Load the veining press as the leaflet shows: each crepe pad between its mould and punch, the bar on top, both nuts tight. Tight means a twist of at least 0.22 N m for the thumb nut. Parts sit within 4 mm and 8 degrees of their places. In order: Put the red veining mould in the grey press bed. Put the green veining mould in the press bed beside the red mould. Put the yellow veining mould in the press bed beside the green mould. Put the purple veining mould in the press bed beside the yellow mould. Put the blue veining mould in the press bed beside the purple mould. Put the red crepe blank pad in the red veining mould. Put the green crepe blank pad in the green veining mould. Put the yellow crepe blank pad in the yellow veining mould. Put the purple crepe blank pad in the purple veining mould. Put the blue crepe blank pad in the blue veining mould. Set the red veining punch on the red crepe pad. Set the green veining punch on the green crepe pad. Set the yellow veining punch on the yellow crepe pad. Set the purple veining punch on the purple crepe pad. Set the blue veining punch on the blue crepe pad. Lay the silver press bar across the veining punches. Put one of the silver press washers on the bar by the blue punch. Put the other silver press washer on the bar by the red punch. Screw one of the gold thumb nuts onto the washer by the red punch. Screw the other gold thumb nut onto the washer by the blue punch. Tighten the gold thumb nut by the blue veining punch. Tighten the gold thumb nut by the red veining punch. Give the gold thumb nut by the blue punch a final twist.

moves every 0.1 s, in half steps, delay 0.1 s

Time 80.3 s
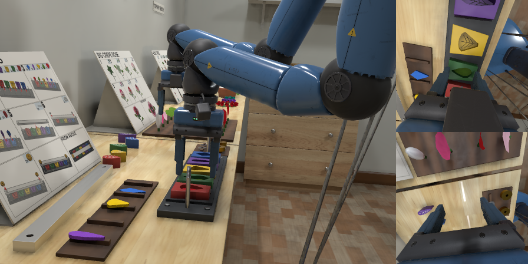C511 R490553584500600500599500489084e551504534 L506564469500600500599500488057e560512411

L456490459
L448496450
L445500447
L443502447500500500497
L443504447
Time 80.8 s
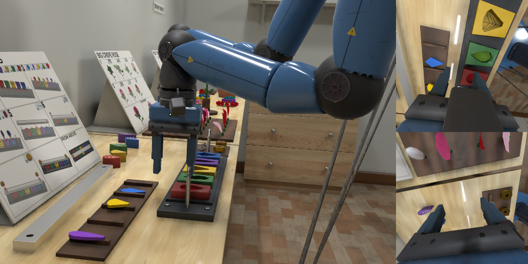C511 R490553584500600500599500489084e551504534 L490562455500600501599500488051e556511411

L445504447498500500497
L445506447
L445508447
L452516453
L463522465
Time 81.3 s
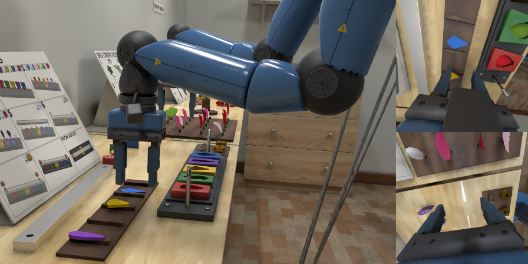C511 R490553584500600500599500489084e551504534 L476564442501600500599499488048e549510411

L479526480
L492524492500500502503
L500518498
L502512500
L500506500500500500497
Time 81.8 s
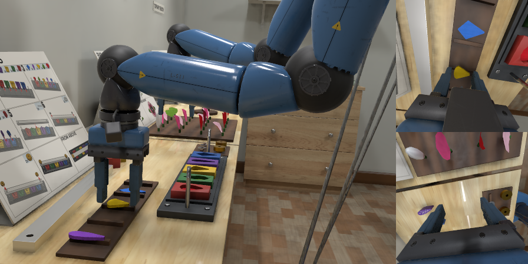C511 R490553584500600500599500489084e551504534 L472570438500600500599500488051e547509410

L500504500
hold
hold
hold
L500500500500500500497
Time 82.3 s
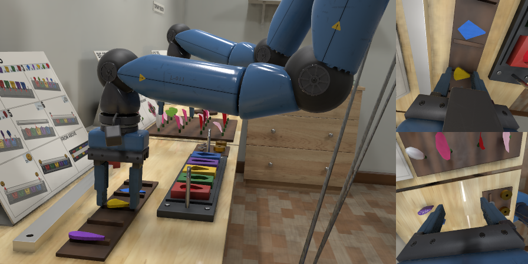C511 R490553584500600500599500489084e551504534 L472571438500600500599500488048e547509410

hold
L500498500500500500497
hold
L500500500500500500497
hold
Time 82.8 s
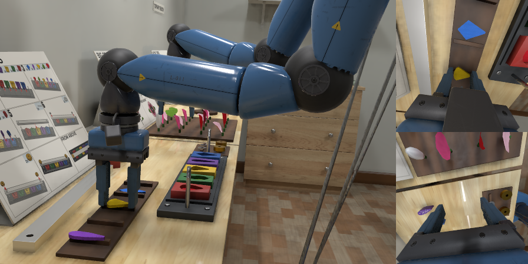C511 R490553584500600500599500489084e551504534 L472571438500600500599500488039e547509410

L500500500500500500497
hold
L500498500500500500497
hold
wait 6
L502494500
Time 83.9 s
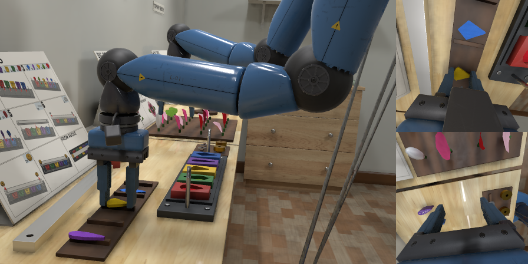C511 R490553584500600500599500489084e551504534 L472571438500600500599500488037e547509410

L502486500
L502472502
L503462505
L516464523
L530472540
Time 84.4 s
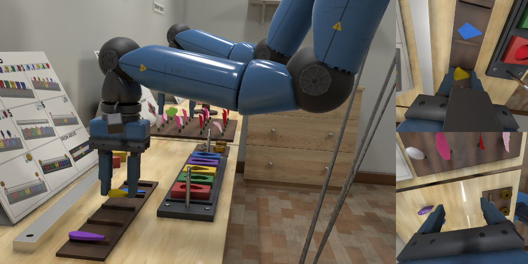C511 R490553584500600500599500489084e551504534 L473564439500600500599500488037e548510411

L540484550
L545494553
L543500554500500500500
L539500555
L540500557
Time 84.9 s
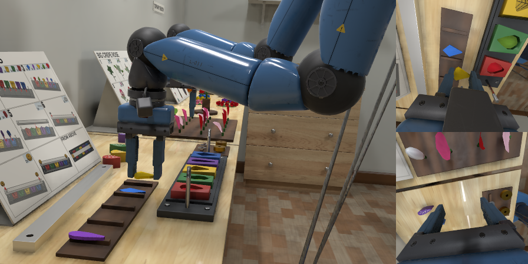C511 R490553584500600500599500489084e551504534 L484561453500600500599500488037e553510413

L542502558
L542502558
L542500556
L541500554
L541500552
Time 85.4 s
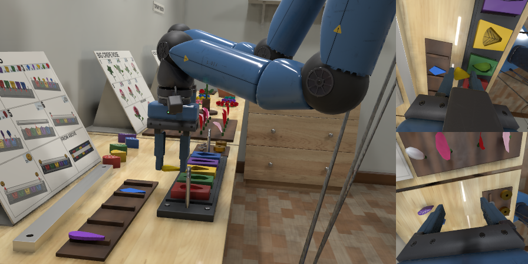C511 R490553584500600500599500489084e551504534 L496562469500600500599500488037e555510416

L541498552
L540498550
L537500547
L532502540
L520510526
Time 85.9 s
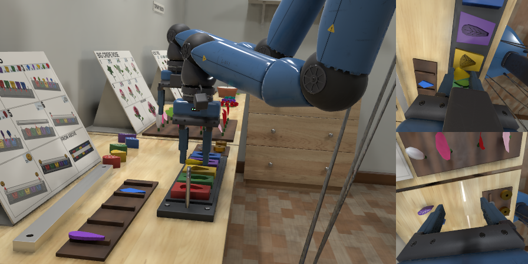C511 R490553584500600500599500489084e551504534 L507562483500600500599500488037e555510420

L509516514
L502514508
L499510504
L498506502
L498504500
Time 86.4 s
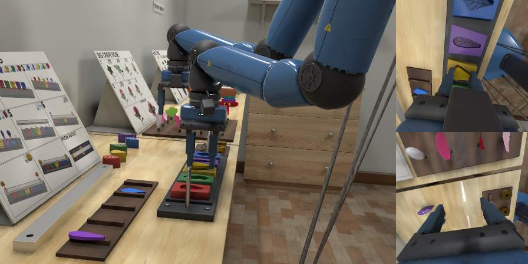C511 R490553584500600500599500489084e551504534 L509565486500600500599500488037e555509421

hold
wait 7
L500500500
hold
L498502500
hold
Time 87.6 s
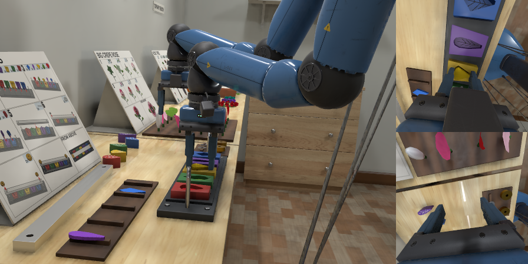C511 R490553584500600500599500489084e551504534 L508566486500600500599500488037e555509422

L500500502
hold
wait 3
L500500498500500500509
hold
hold
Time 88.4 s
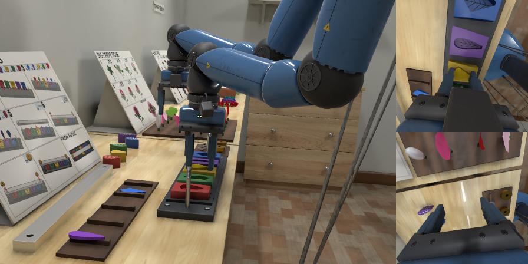C511 R490553584500600500599500489084e551504534 L508566486500600500599500488037e555509422

hold
hold
hold
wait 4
L502490500
L499482496
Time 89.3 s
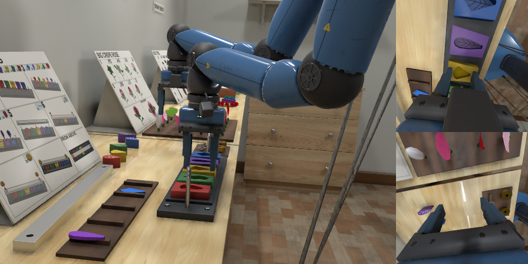C511 R490553584500600500599500489084e551504534 L508565486500600500599500488046e555509422

L493482485
L483482471500500500503
L469488456
L459496446500500500505
L459500438
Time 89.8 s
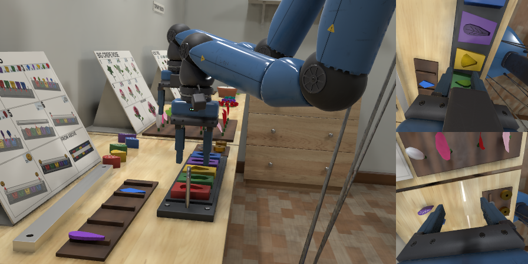C511 R490553584500600500599500489084e551504534 L502562477500600500599500488051e555510418

L460500433500502500503
L458498434
L459496436
L459496438
L457496438498502500505
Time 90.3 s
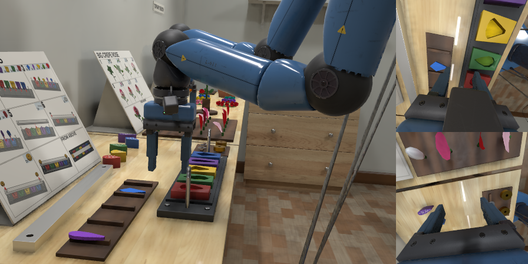C511 R490553584500600500599500489084e551504534 L490561459501600501599500487054e555511413

L457498438
L461500435
L466500432
L471500429498502502504
L477500427
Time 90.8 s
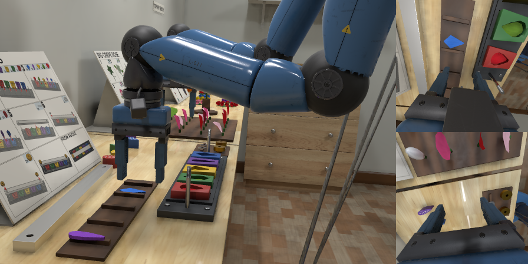C511 R490553584500600500599500489084e551504534 L480561440500600500599500486063e553511409

L478502429
L476504432500500500500
L476504432
L476504432
L476504430498502500500
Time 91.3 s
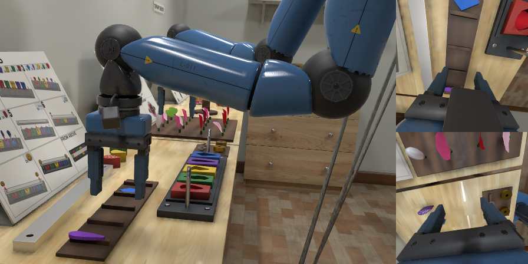C511 R490553584500600500599500489084e551504534 L472562419500600500599500485063e551511406

L475504428
L476506430
L480514441
L486524456
L495530477
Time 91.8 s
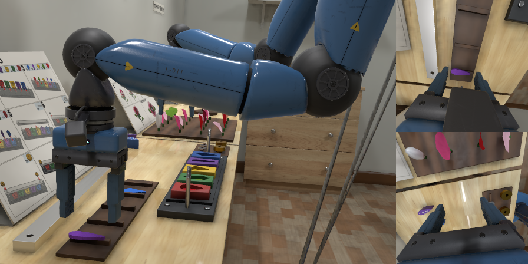C511 R490553584500600500599500489084e551504534 L467566404500600500599500485063e547510403

L498528492
L502518498
L500508500
L500506500
L500504500
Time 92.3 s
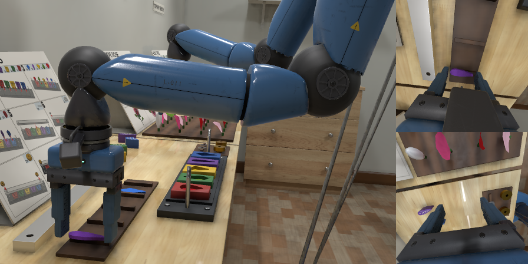C511 R490553584500600500599500489084e551504534 L467571403500600500599500485063e547510403

L500502500
hold
L500500500500500500497
hold
hold
L500500500500500500497
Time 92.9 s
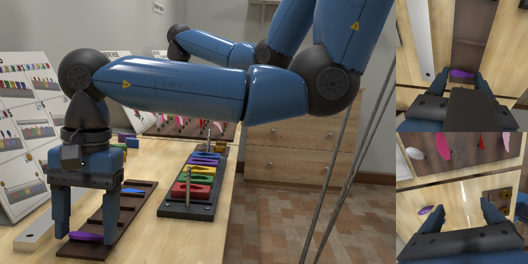C511 R490553584500600500599500489084e551504534 L467571403500600500599500485060e547510403

hold
L500500500500500500497
hold
L500500500500500500497
hold
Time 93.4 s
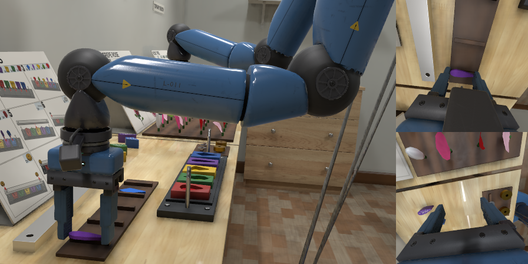C511 R490553584500600500599500489084e551504534 L467571403500600500599500485054e547510403

hold
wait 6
L500492502
L500482502
L501470504
L504462507
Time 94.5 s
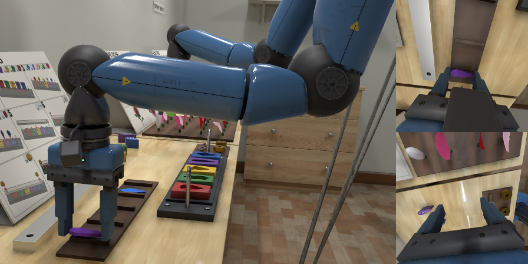C511 R490553584500600500599500489084e551504534 L467567403500600500599500485054e547510403

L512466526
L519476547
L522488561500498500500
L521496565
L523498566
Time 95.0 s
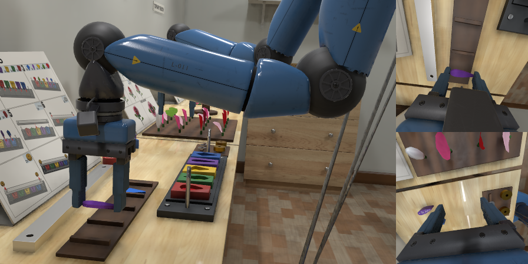C511 R490553584500600500599500489084e551504534 L471562414500600499599500485054e551510405

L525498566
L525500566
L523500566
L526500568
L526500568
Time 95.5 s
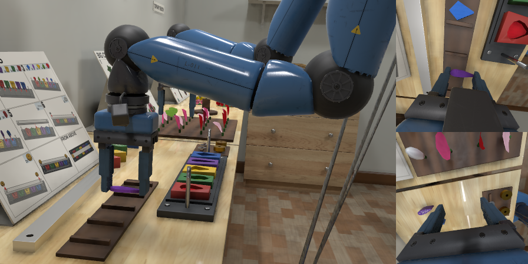C511 R490553584500600500599500489084e551504534 L478562433500600499599500486054e554511408

L523500566502498500500
L521500567
L523500566
L527498566
L529496563
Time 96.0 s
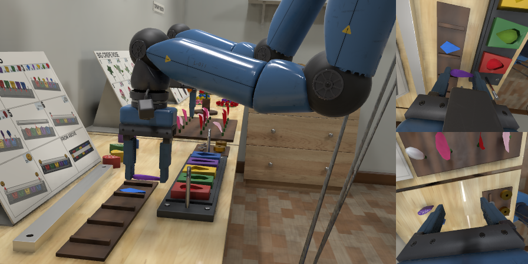C511 R490553584500600500599500489084e551504534 L485562452500600500599500487054e554511412

L530496561
L533500562
L531500565
L527498566500498500500
L527498566
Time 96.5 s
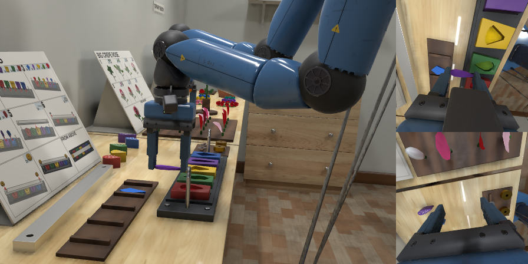C511 R490553584500600500599500489084e551504534 L493561469500600500599500487054e553510417

L529498565
L531500563502500500500
L532500560
L532498560
L532500560
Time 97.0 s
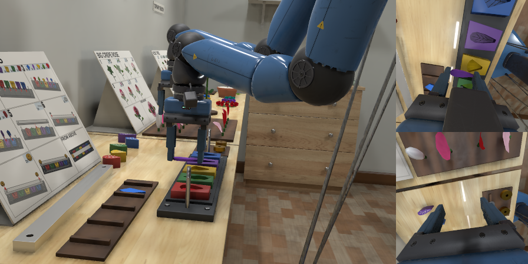C511 R490553584500600500599500489084e551504534 L502561487500600500599500487054e551508425

L532502558
L529502553
L523504548
L513510532
L506516515
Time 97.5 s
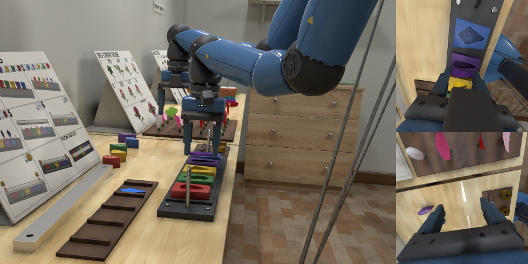C511 R490553585500600500599500489084e551504534 L510562502500600500599500487054e551505434

L501514506
L500508502
L500504500
L500502500
L500502500
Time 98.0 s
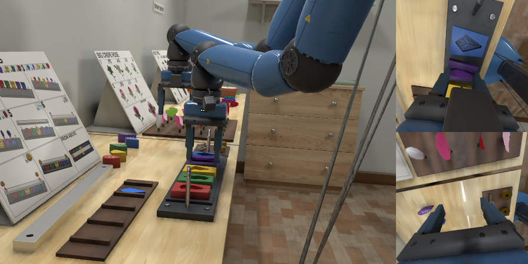C511 R490553584500600500599500489084e551504534 L510565503500600500599500487054e550505434

hold
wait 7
L502502500
L502504498
hold
hold
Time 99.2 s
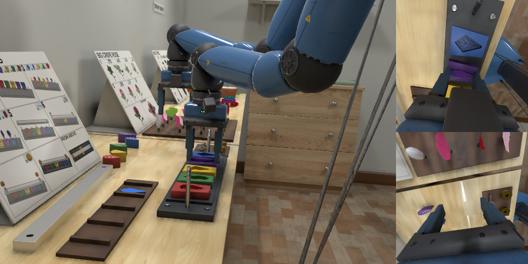C511 R490553584500600500599500489084e551504534 L510566503500600500599500487054e550505434

hold
hold
hold
hold
L500500500500500500508
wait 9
R498498492 L500490498
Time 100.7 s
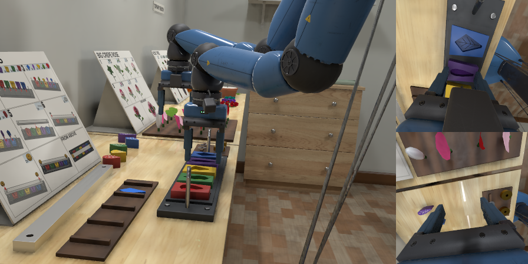C511 R490553584500600500599500489084e551504534 L510566503500600500599500487062e550505434

R498498482 L499480494
R497500468 L490470484
R496500454500500500497 L480466468
R494502438 L467474446500498500500
R491504426 L455486428
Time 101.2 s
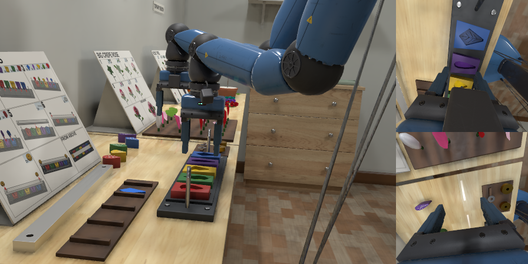C511 R489553576500600500599500489084e553506529 L507559498500600500599500487062e550506429

R490504422500500500497 L449490421
R490502422500498500500 L451490419
R492502422500498500497 L453490420
R492502422 L454490422498498500500
R492504422498498500497 L453490420
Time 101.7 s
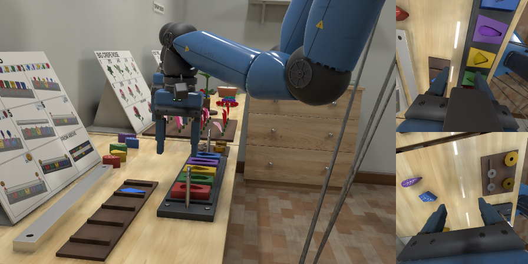C511 R486554554500600501599500489075e558509520 L493556476500600500599500488062e550509420

R491504424 L451488419
R493502424500498500497 L449490419
R495502423 L449492419500498500500
R492504422498498500497 L453494419
R490504422 L458492417
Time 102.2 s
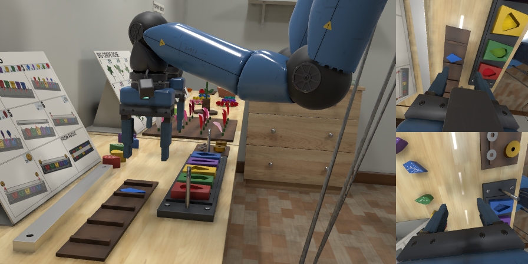C511 R484555532500600501600500491066e561510514 L479554453501600501599500490062e547509414

R490506422498498500497 L462490414
R491508424 L464492414498498500500
R490506422500498500497 L464494416
R492504422 L464494416
R495504423 L466494415
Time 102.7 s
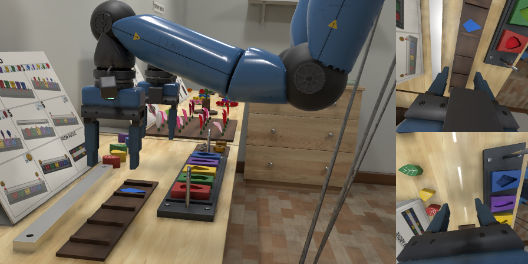C511 R481556511500600501600500493060e560510509 L469552429501600500600499491062e543509409

R493506426498498500500 L468496415
R491506424 L468496423498498502500
R490506422498498500500 L468494433
R492508422 L478494450
R494508419500498500500 L486494464
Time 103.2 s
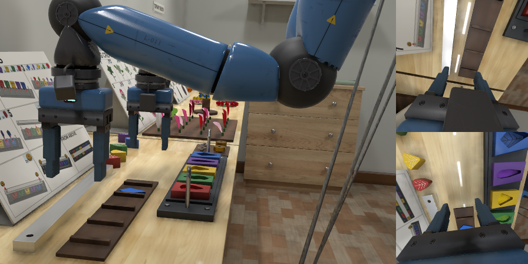C511 R479558489500600500600500494060e556509504 L460551408500600500600500491062e538507404

R494504419 L493496477
R494504419 L497498486
R492514422 L499498494
R492526430
R495538452
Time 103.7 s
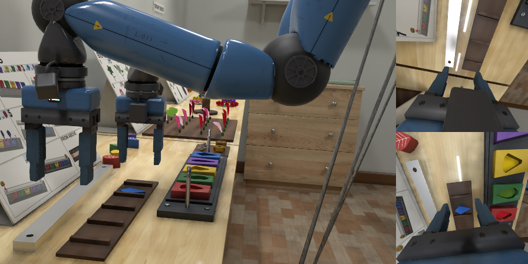C511 R477562467500600501600500495060e550506496 L458550404500600500600500491062e537506403

R496544474
R498540490
R498530498
R498520500
R498510500
